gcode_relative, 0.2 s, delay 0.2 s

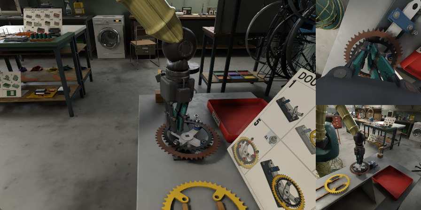R 535 -487 967, -1 0 -100, 80 -60 0, 8. Base. Camera 75 -714 1312, 74 47 -48, 53 -85 0

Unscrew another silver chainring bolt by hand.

G91 G1 X6.7 Y0.2 Z0.1 A0.0 B0.2 C25.4 S6.3
